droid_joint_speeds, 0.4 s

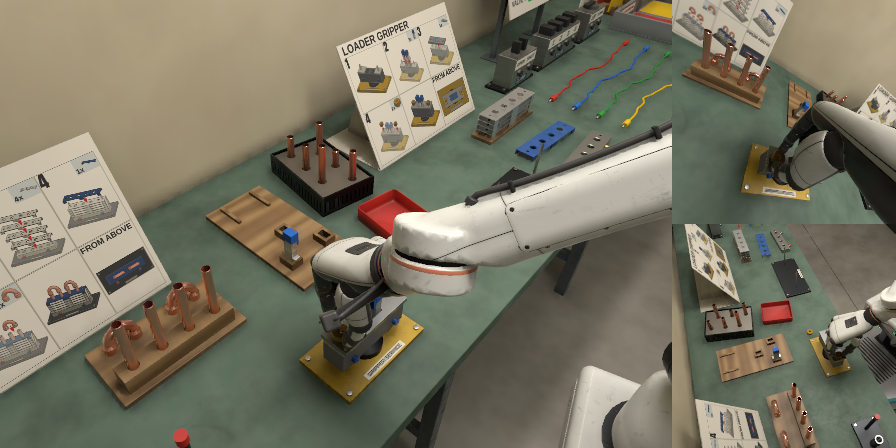R joints -21 -7 129 -58 49 70, 525 82 106, 0 0 -100, 86 -51 0, 7, tips 21 47 176, 22 88 178, 9 62 102, -14 57 90, -30 56 81. Torso joints 430. Base. Camera 314 508 724, 35 -67 -66, -88 -47 1

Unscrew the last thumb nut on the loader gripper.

[0.09, -0.07, 0.07, 0.16, -0.29, -0.32, 1.00, 0.000, 0.000, 0.000, 0.000, 0.000, 0.000, 0.000, 0.001, -0.015, 0.001, 0.002, -0.015, -0.001, 0.005, -0.011, 0.000, 0.000, 0.000, 0.000]
